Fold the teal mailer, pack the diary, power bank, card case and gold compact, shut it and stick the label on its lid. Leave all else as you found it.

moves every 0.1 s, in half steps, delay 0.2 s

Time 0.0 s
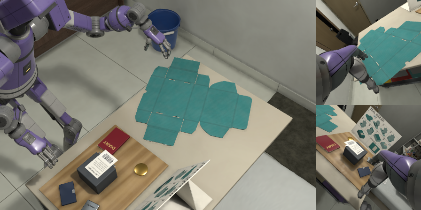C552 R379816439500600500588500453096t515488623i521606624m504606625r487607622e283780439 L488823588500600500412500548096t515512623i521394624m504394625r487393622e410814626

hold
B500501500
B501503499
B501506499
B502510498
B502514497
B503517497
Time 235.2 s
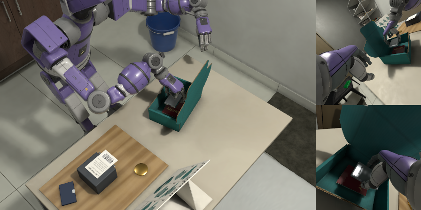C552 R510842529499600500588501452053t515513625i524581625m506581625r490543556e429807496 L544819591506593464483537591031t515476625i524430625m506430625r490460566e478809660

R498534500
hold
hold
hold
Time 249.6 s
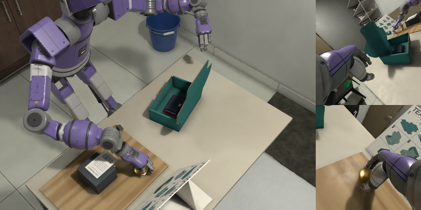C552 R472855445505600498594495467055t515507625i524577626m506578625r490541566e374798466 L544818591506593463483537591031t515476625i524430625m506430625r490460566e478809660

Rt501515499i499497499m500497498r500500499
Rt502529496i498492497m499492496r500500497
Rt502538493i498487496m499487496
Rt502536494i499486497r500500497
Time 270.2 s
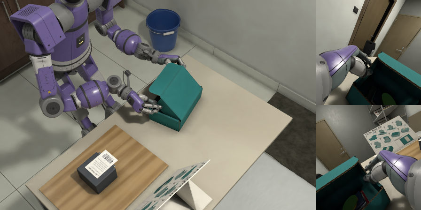C552 R489833510591541503512481402009t516533625i526561628m506554624r490543556e376816501 L517833558546542422411519458005t515462624i525439627m507445626r490457555e422822639

Rt499491499i499507496m500511501r500498505
Rt500492500i498505495r500497506
Rt500497500i499510496m500506501r500498506 Lt501487496i496516495
R500500500i498507498r500499505
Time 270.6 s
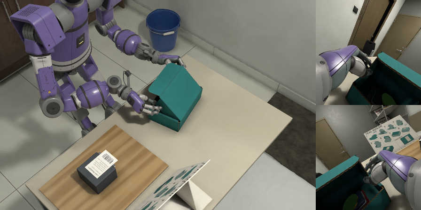C552 R490834510591542504512481403021t515528624i525565625m506563625r490541559e376816501 L517833558546542422411519458004t516462624i525440627m507445625r490457555e422822639

R481492508500498506500i499502500r500500504
R457482516501498514500i500496502 Lt500487496i497515494m499503499
R453480512502494522500i501494502
R462482503500490530500m501501500
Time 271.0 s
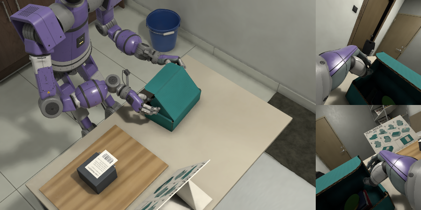C552 R487832512589545505514482403027t515527624i523572623m506566625r490540565e375816501 L517833557545542421411519459001t517461624i523443626m507448624r490457555e422822639

R475486488501486534500e496468452
R482492477499482534500e499460444
R486494473499480532500e502456446
R488492475496480530500t500498500i500502500m500502500e504458452
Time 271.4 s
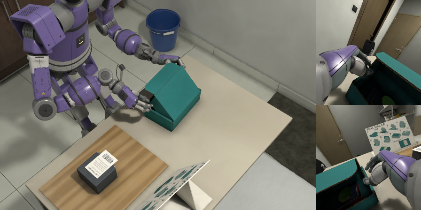C552 R479830511577563512525487404025t515527624i524567625m507567625r490540566e371812494 L517833557545542421411519460001t517461625i523443626m506448625r490457555e422822640

R492486481494480529500t500492500i500508500m500508500e510460455 Lt499486495
R495484484492478527500t500487500i500513500m500513500
R497482490488476525500t500486500i500514500m500513500
R498478496486476523500
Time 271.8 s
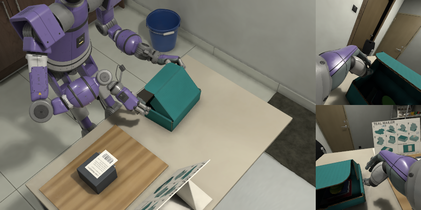C552 R476828507556581520544491411040t515520625i524575625m507575625r490540566e373801482 L517833557545542421411519460001t517461625i523443626m506448625r490457555e422822640

R500476500484474521500
R502476502482474520500 Lt498487495m500501500
R502474504481474518500
R502474504481474518500
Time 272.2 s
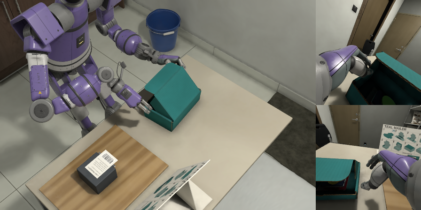C552 R475824506541589519560490420058t515511625i524583625m507583625r490540566e376796477 L517833557545542421411519460001t517461624i523443626m506448625r490457555e422822640

R502474504481472518500
R502474506482472520500e533464481
R500474506482474520500e533464483 Lt497487496
R500474506481474518500e533466487
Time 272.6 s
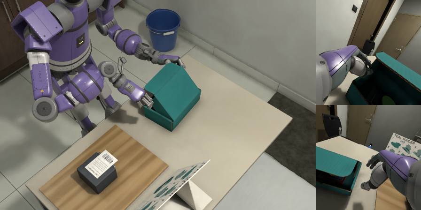C552 R474819507525596512576488436058t515510625i524584625m507583625r490540566e382790474 L517833557545542421411519460001t517461624i523443626m506448625r490457555e422822640

R507474507483476517500
R515472511486480519500
R536468521494488521500
R555466536500498520500
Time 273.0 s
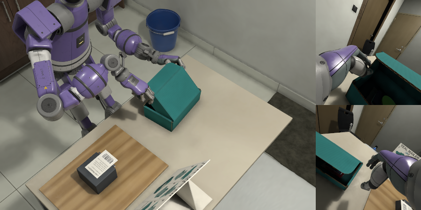C552 R475813508510599502588492452058t515510625i524584625m507583625r490540566e389783471 L517833557545543421411519460001t516461625i523443626m506448625r490457555e422822640

R566468549503504516500 Lt496487495
R571474560505508514500
R566488567505506510500e591486557
R556500570502504504500e573490556
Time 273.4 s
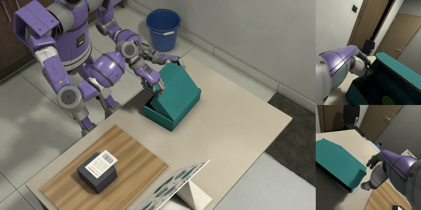C552 R488806518495600503588505453058t515510625i524584625m507583625r490540566e414778480 L517833557545543421411519459001t516461625i523443626m506448625r490457555e422822640

R550510570e559498555
R545512565
R529508542 Li498513495m501500500
R511502517
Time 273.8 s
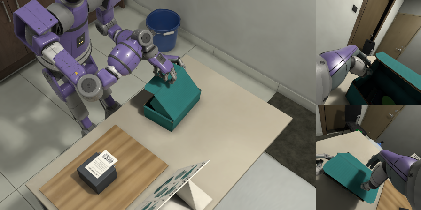C552 R498807532493600504587508451058t515510625i524584625m507583625r490540566e426776489 L517833557545543421411519459001t516461625i523443626m506448625r490457555e422821640

hold
hold
R496514498502506502500
R492526499502512504500
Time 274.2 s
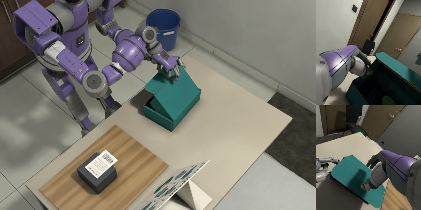C552 R501807535494600504587507451058t515510625i524584625m507583625r490540566e430776494 L517833557545543421411519459002t516461625i523443626m507447625r490457555e422821640

R490532501502516504500
R492530501502516504500 Lt496490497i499509497
R496518500 Lt499497499i500503499
Lt500501500i500499500m500499500
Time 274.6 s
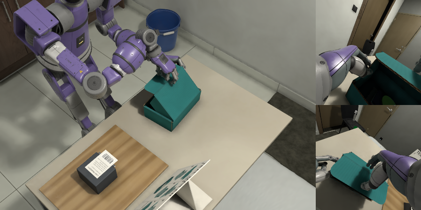C552 R499813536492599506581511443058t515510625i524584625m507583625r490540566e429780495 L517833557545543421411519459002t516461625i524443626m507447625r490457555e422821640

Lt500501500i499499500m500498500
Lt499502500i499499500m500497500
Lt499502500i499498500m500497500
Lt499505499i500495499m500493500r500501502
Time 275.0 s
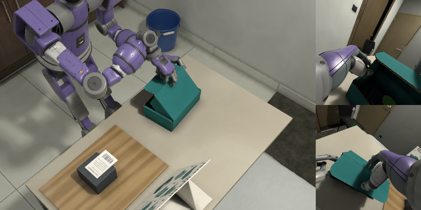C552 R498814536491599507581511442058t515510625i524584625m507583625r490540566e429780496 L517833557544543421410519460006t516463625i523440627m507445625r490457555e423821640

Rt501500500 Lt500510500i500491499m500489500r500501505
Lt500508500i501494499r500503506
Lt500505500r500502506
Lr500501505
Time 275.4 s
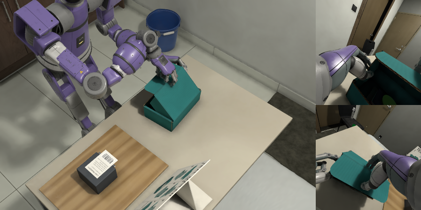C552 R498814536491599507581511442058t515510625i524584625m507583625r490540566e429780496 L517834557544543421410519460021t516471625i523434626m507436625r490458559e423821640

Lr500500504
L498498502
L483490515502504502500m499500500
L468482529508510505500i500501500
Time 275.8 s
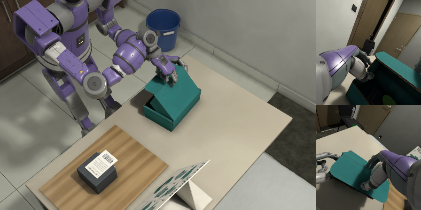C552 R498814536491599506581511442058t515510624i524584625m507583625r490540566e429780496 L517833557544543421410519460025t515473624i524433625m507433625r490460565e423821640

L469482533515518509500
L478486530521522512500
Rt499500500 L492490527525524516500e600442592
L506492524529522516500e612436575
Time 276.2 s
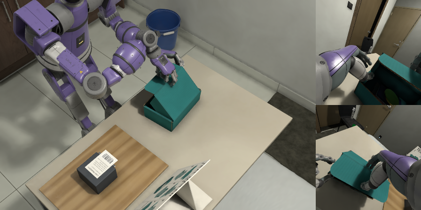C552 R498814536491599507581511442058t516510625i524584625m507583625r490540566e429780496 L511830563535551421406517470025t515473624i524434625m506433625r490460566e426817652

L516492525531522512500e611430559
L518492523529522510500t500503500i500497500m500497500e602426544
L520494518529522508500t500508500i500491500m500491500
L519492514526522504500t500513500i500486500m500487500
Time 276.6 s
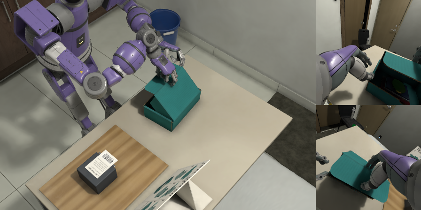C552 R499814536491599507581511442058t515510625i524584625m507583625r490540566e429781496 L512829569514572432401511491027t515474624i524433625m506432625r490460566e453800670

L517494513524526500500t500516500i500484500m500484500
L515494511520528496500t500518500i500483500m500483500
L515492507517530493500t500518500i500483500m500483500
L514494503515532489500t500516500i500485500m500485500
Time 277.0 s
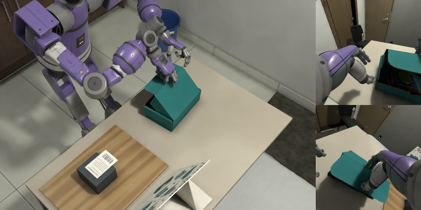C552 R499814536491599506581511442058t515510625i524584625m507583625r490540566e429781496 L514829572503582443401510509058t515489625i524417625m506416625r490460566e465788674

L516494501515532487500
L516494503515532487500
L516492501515532487500
L516492501515534487500
